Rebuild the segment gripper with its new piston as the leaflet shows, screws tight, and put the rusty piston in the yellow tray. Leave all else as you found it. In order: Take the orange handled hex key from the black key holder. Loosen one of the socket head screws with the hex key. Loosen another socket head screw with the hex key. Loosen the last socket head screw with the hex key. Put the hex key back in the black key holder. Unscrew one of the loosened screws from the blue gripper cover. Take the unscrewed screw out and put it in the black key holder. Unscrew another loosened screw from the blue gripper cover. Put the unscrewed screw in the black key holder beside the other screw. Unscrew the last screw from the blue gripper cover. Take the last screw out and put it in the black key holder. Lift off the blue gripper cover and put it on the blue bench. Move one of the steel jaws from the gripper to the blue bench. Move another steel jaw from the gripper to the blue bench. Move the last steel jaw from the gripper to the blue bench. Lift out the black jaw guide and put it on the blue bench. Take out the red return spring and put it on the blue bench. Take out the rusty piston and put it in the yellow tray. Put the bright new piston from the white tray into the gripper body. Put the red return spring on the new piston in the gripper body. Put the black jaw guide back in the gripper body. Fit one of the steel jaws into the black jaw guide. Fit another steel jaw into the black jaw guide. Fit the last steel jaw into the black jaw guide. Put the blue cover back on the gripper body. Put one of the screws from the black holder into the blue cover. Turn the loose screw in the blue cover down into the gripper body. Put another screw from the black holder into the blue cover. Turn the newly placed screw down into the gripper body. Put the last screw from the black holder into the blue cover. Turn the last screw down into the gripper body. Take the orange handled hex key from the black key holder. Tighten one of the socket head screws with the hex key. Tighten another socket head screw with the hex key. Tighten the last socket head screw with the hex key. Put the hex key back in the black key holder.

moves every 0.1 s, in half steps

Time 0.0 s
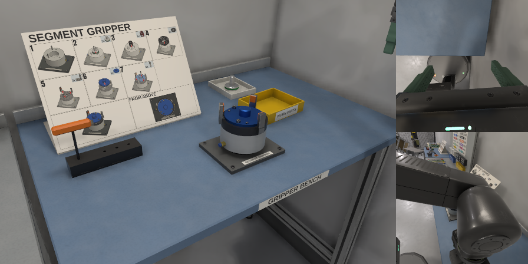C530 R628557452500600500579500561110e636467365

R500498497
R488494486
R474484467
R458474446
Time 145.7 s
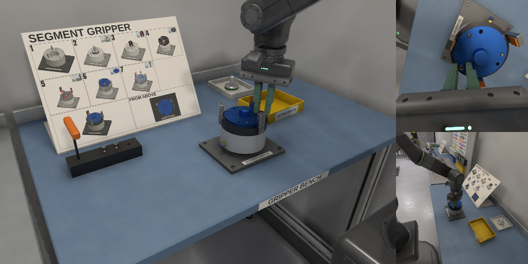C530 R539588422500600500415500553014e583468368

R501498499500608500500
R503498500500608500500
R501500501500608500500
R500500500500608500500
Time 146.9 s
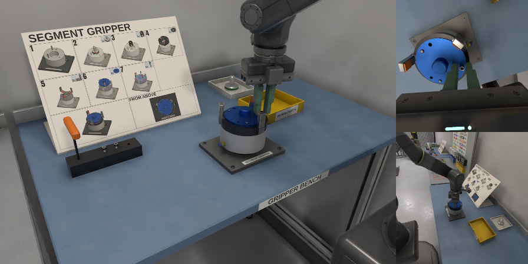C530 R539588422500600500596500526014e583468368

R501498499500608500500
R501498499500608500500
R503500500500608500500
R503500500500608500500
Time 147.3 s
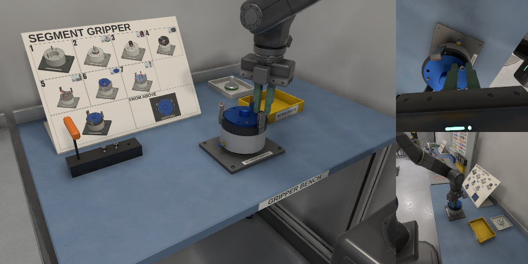C530 R539588422500600500586500449014e583468368

R500500500500608500500
R500500500501608501500
R500502500501608501500
R501502499500610500500
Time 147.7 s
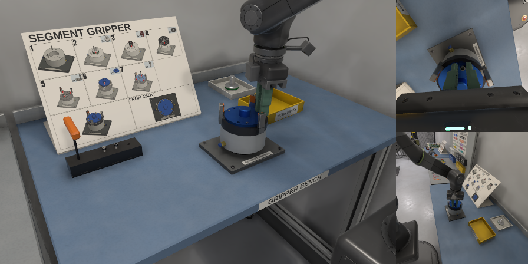C530 R539588422500600500523500403014e583468368

R501500499500610500500
R501500499500584500500
R501500499500540500500
hold
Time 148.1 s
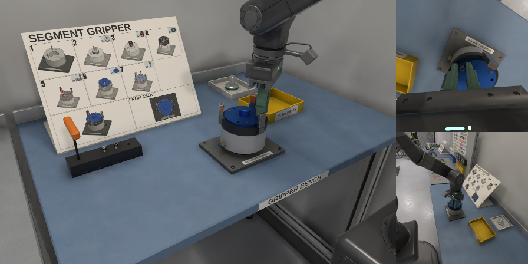C530 R539588422500600500455500410014e583469368

hold
R501498499500500500485
hold
hold
hold
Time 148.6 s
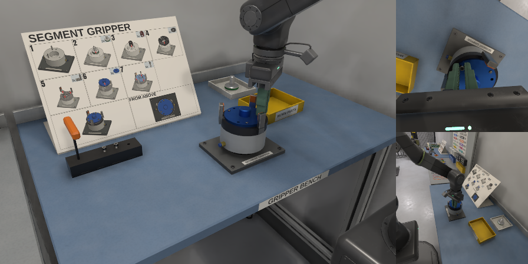C530 R539588421500600500455500411009e583469368

hold
hold
R500500500501492501500
R500500500501454501500
R501500499500416500500
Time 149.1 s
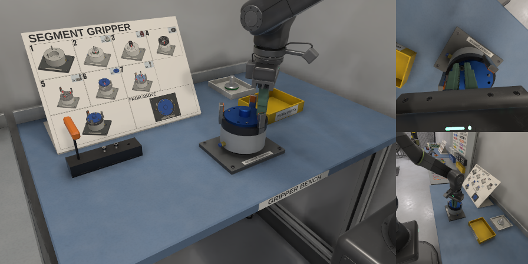C530 R539588421500600500477500403009e583468368

R501500499500396500500
R501500499500392500500
R501500499500392500500
R501500499500392500500
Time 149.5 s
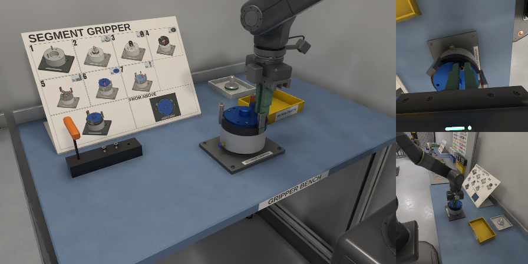C530 R539588421500600500545500410009e583468368

R501500499500392500500
R501500499500392500500
R501500499500392500500
R503500500500392500500
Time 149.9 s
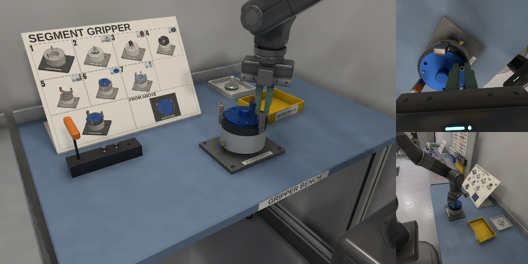C530 R539588421500600500598500480009e583468368

R501500501500390500500
R500500500500390500500
R500502500500392500500
R501502501500392500500
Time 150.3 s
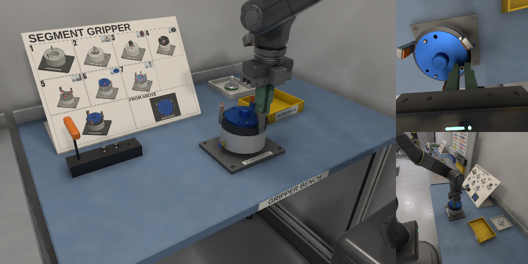C530 R539588421500600500587500549009e583468368

R501502501501392501500
R500502500501392501500
R500500500501392499500
R500500500501390499500
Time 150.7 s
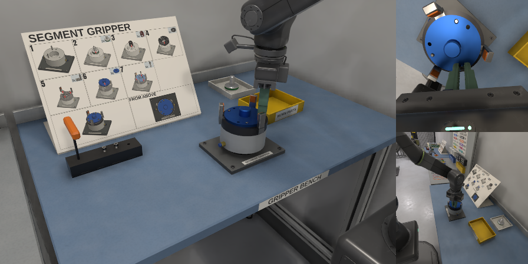C530 R539588421500600500526500597009e583468368

R500502500500390500500
R500502500500392500500
R500502500500392500500
R500502500501392501500
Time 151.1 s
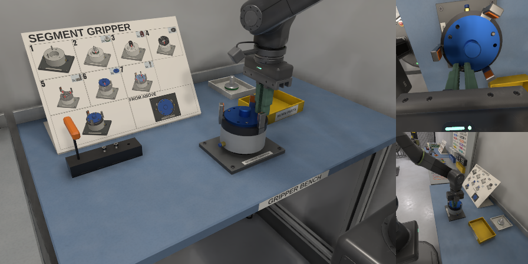C530 R539588421500600500439500579009e583468368

R500500500500392500500
R500500500500392500500
R500500500500392500500
R500500500500392500500
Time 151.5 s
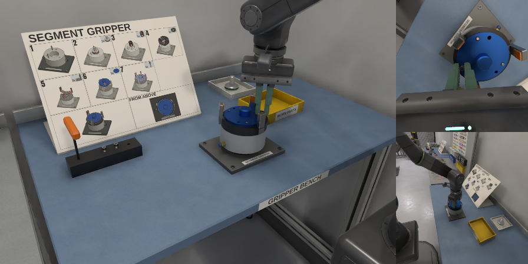C530 R539588421500600500402500521009e583468368

R500500500500392500500
R500500500500398500500
R500500500499436501500
R500500500499476501500
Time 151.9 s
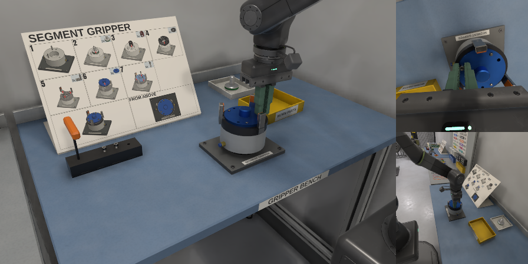C530 R539588421500600499411500454009e583468368

R500500500501496501500
hold
hold
R500500500500500500514
R500500500500500500506
